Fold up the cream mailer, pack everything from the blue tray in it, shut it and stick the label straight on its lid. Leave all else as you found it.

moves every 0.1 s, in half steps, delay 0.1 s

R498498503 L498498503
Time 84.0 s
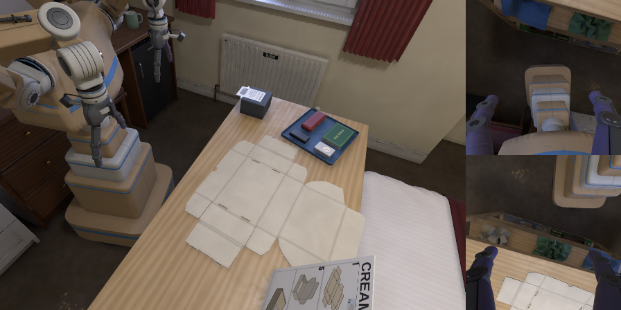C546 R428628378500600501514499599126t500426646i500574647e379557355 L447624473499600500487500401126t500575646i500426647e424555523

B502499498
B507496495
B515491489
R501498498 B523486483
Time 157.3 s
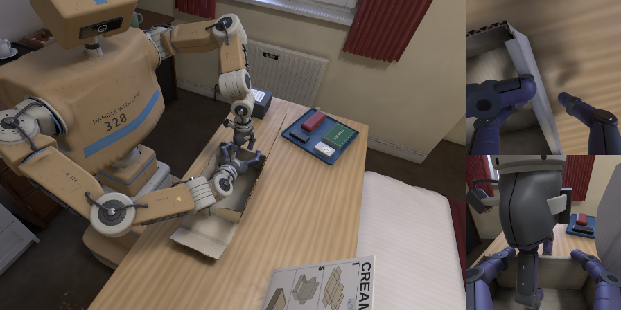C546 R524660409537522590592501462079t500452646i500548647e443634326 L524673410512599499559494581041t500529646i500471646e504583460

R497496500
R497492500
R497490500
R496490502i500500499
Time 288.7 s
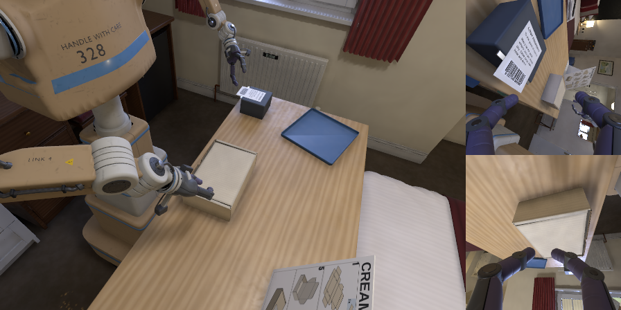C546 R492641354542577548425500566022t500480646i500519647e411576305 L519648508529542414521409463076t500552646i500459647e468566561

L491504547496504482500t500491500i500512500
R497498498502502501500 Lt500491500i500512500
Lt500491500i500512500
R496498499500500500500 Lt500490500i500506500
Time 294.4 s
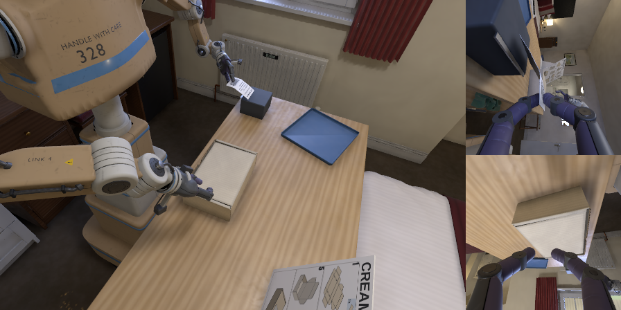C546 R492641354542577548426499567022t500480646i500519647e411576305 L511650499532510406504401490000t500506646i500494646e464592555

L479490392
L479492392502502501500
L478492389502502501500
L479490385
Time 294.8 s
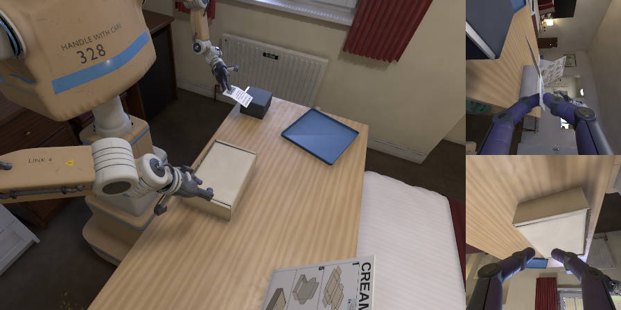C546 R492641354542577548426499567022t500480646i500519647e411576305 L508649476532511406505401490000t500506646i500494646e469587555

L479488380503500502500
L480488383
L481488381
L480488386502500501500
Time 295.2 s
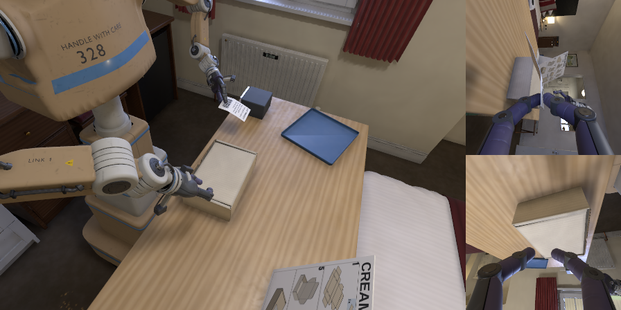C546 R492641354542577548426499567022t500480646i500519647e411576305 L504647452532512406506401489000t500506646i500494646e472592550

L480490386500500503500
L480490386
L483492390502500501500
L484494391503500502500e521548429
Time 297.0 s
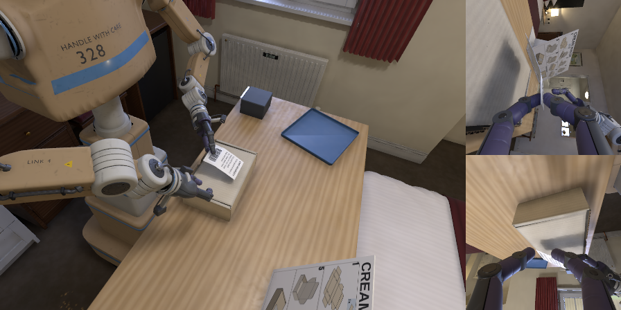C546 R492641354542577548426499567022t500480646i500519647e410576305 L497647390533515407510401488000t500506646i500494646e478618509

hold
L499498502
hold
R504502512500496500500 L497504500502500504500
R518512540500484500500 L490522500505498511500
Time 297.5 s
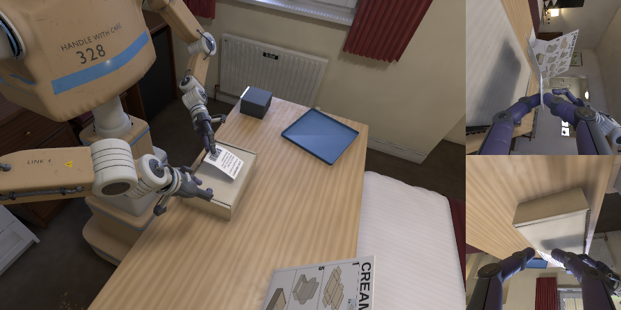C546 R492641354542577548426499567022t500480646i500519647e410576305 L497647390533515407510401488000t500506646i500494646e478618509

R531522566500472500500 L487532501507498517500
R539526579498464499500 L489530502508500520500
R541528580500464497500 L495520504508500523500
R540528582500464497500 L496512502510500524500
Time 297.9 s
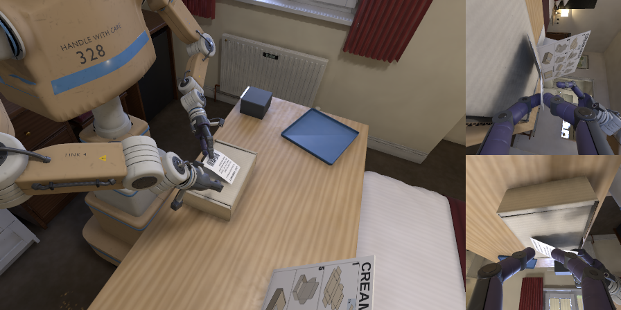C546 R499646367531577556413499550022t500480646i500519647e427578317 L495653390531524408522404483000t500506646i500494646e477618508

R534532573500468500500 L496508502510500527500
R526542557498474499500 L497504500512500528500
R517546539498484499500 L497502500512500525500
R509534519 L497502500508502516500
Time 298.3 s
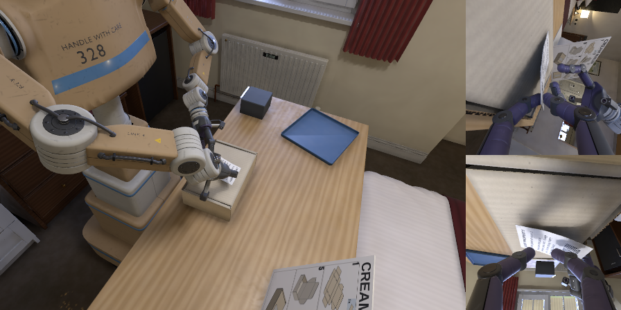C546 R505655381518576562405499530022t500480646i500519647e440579336 L494656390526536410540412476000t500506646i500494646e481616508

R502520504 L496502499
R497514498i500501500 L496504499
R497512498 L494502498
Ri500501501
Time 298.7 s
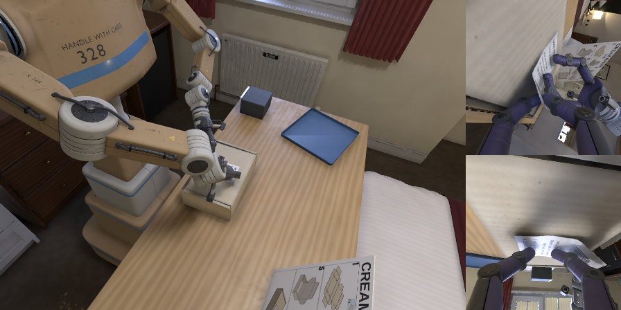C546 R506658382517576562404499528022t500480646i500519646e442580340 L494657390523539411544414474000t500506646i500493646e482615508

hold
Rt500502500i500500501 L496500499498500499500
Rt500505499i500494499
Rt500507498i500491498
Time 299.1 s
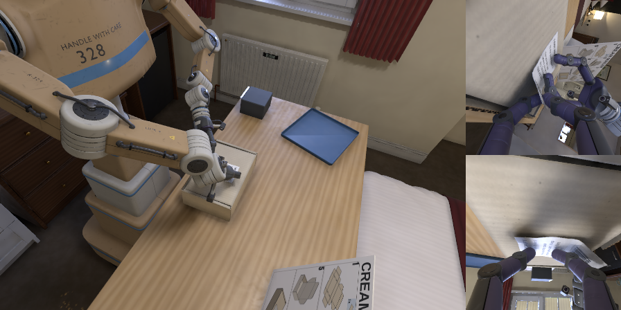C546 R507658382518576562404499528022t500481646i500520646e442580341 L494657390523540411545415474000t500506646i500494646e482615508

Rt500505498 Lt500495497i500507497
Rt500502499i500495499 L497498500t500499500i500501500
R492508497t500499501i500500501 L498496499t500502500i500498500
R491506499499500502500t500493503i500508503 Lt500504500i500496500
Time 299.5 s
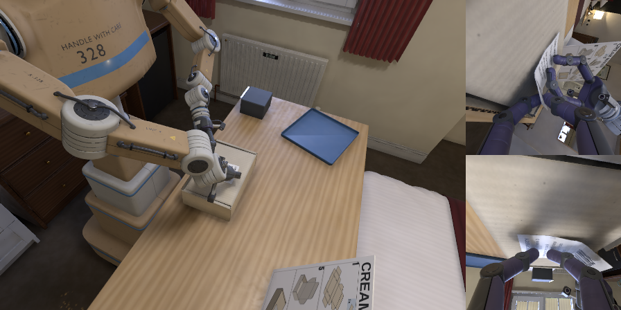C546 R507659382518576562404500529009t500486644i500512644e442581341 L494657390523539411545414474000t500507646i500493646e482615508

R490506497t500492503 L497494498t500509500i500491500
Rt500490503i500509503 Lt500510500i500488500
Rt500490503i500510503 Lt500507500i500487500
Rt500489503i500512503 Li500488501
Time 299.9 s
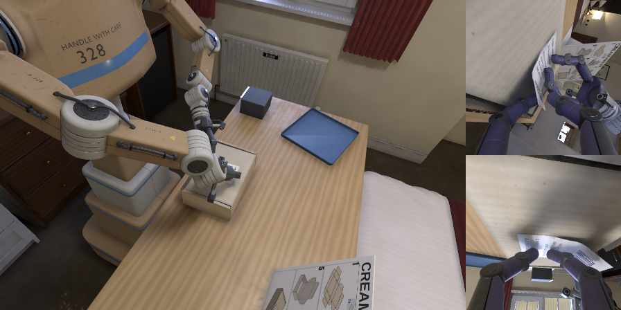C546 R507659382518576562404500528011t500485644i500512644e442580341 L494656390524539411544414474012t500516646i500488646e482615508

Rt500489504i500513504 Li500488501
Rt500489503i500513504 L492504504
Rt500489503i500514504 L485506507i500489502
Ri500514504 L479508509i500489502
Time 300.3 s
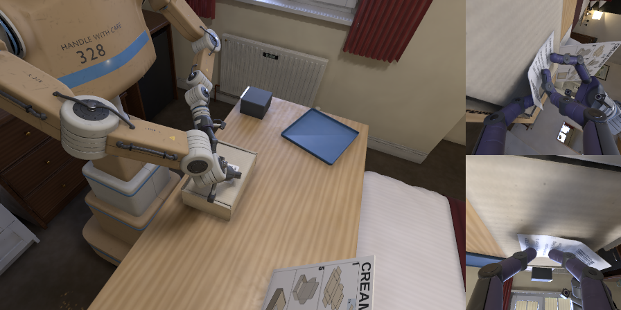C546 R507659382518576562404500528018t500481645i500515645e442580340 L494656390524539411544414474017t500518646i500484646e482615508

Rt500491503i500514504 L474510513
Ri500514504 L468510514i500489501
Ri500513504 L465510519i500488501
R491512499i500512504 L461508521
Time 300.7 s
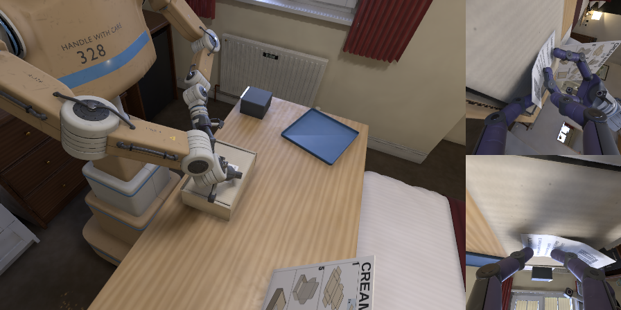C546 R507658382518576563404500528027t500477647i500520646e442580340 L492656391524539411544414474016t500518646i500485647e480616510

Rt500497501 L462508522i500487501
Rt500499501i500503502 L465504525i500486501
Rt500500501i500501501 L474500526i500486502
Rt500501500i500499501 L481494521
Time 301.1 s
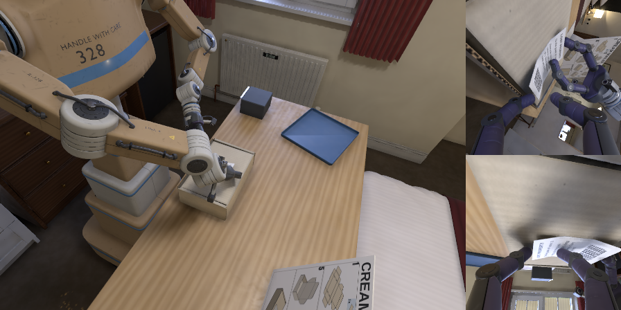C546 R507658382518576562404500528035t500476648i500527649e442580341 L485656396523539411544414474026t500518646i500475647e477617514

Rt500501500i500498500 L489494512i500506500
Rt500502499i500496499 Li500510499
Rt500503499i500494499 L497498500i500510499
Ri500493499 Li500506499
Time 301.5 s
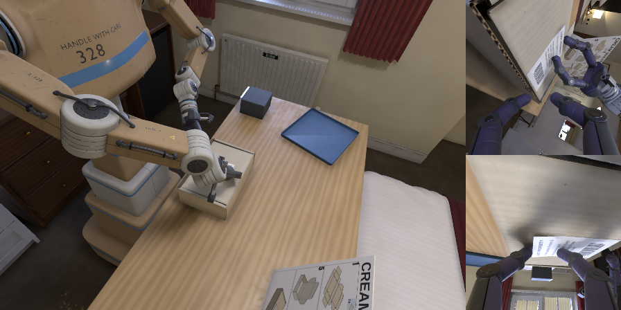C546 R507658382518576562404500528035t500476647i500528649e442580341 L483656398523539411544414474023t500518646i500478647e477617516

R493506500t500504499i500491499 L500492510i500503500
R494494501t500505499i500489498 L508476540i500502500
R494482501t500506499i500489498 L522466569500504500500
R492474504i500495498 L535464586500510500500
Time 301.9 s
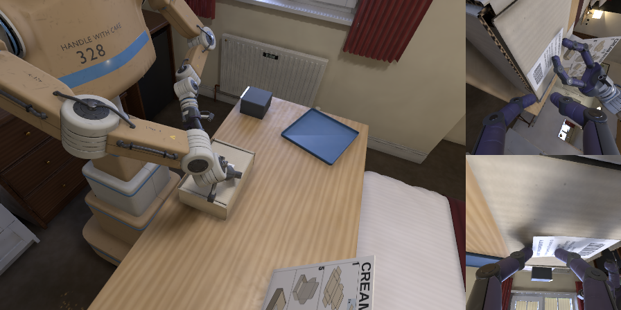C546 R507658382518577562404499528024t500479646i500520647e442579340 L484653403523539411544414474019t500518646i500482647e478612523

R481478509t500501500i500500499 L546466594500516500500e536406584
R466492517t500499500i500503500 L558466595500522500500
R459500520 L561468590500522500500
R466506517 L559468579500520500500
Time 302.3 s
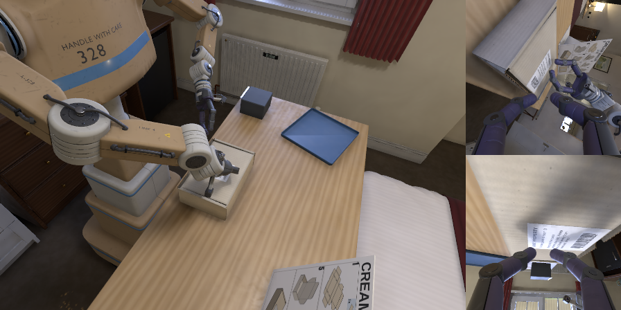C546 R503655385518577561404499529021t500481646i500518646e438580332 L495647422513539409541414469018t500518646i500483647e483593540

R477504511 L544474558499516502500
L524484532499510502500
hold
R496498499
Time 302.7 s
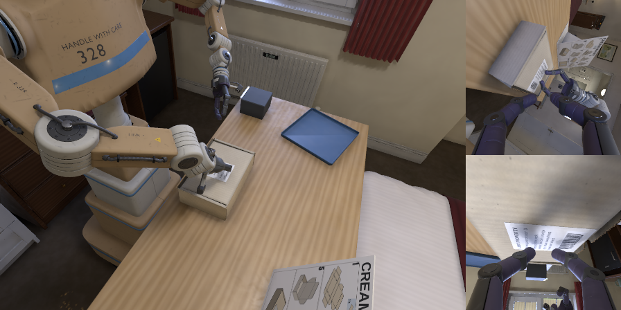C546 R500656387518577561404499529022t500481646i500519646e436582331 L502643433505539408538414466018t500518646i500483647e483586545

hold
hold
hold
R497498498 L496498495
R495498497
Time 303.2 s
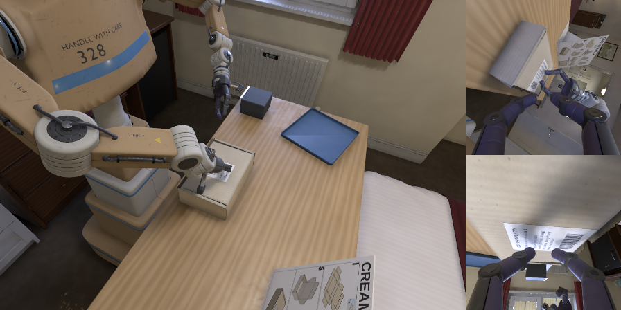C546 R500656387518577562404499529022t500481646i500519646e436582331 L502643433504539408538414466018t500518646i500483647e483586545

hold
hold
hold
R494502501
R492506501
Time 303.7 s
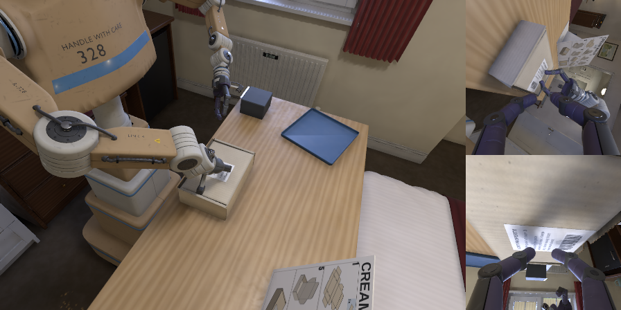C546 R499657386518577562404499529022t500481646i500519646e436582330 L502643432504539408538414466018t500518646i500483647e484586544

R492508501
R496504499
R500502497
R506498495
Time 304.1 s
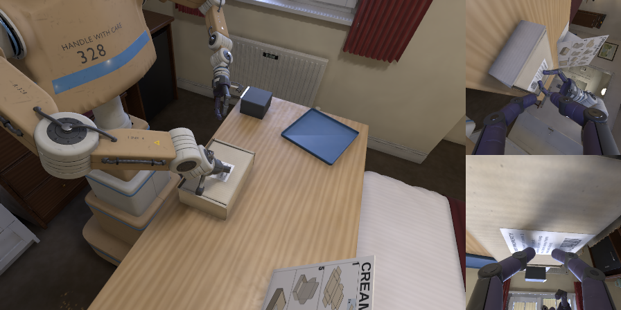C546 R499658387518577562404499529022t500481646i500519646e436583330 L502643432504539408538414466018t500518646i500483647e484586544

R512496494
R513496492
R512496494
R510496493
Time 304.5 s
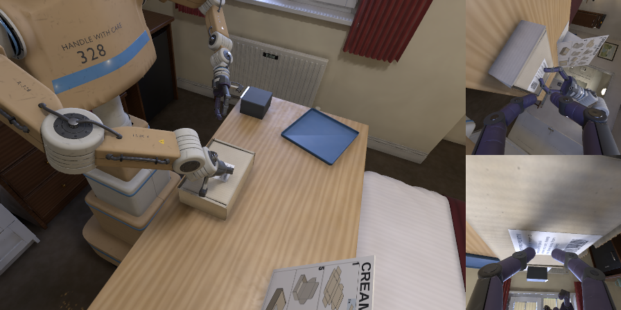C546 R502658386517577562404499528022t500481646i500519646e438582333 L502643432505539408538414466018t500518646i500483647e484586544

R505496496
hold
R496496499500502500500
hold
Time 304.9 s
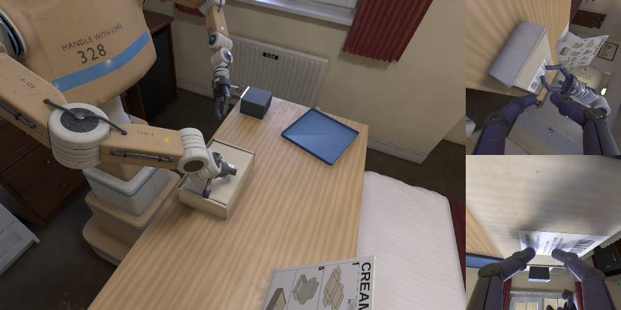C546 R504658385518577562404499529022t500481646i500519646e439581335 L502643432504539408538414466018t500518646i500483647e484586544

R496498499
R492498501
R472494512
R452492520
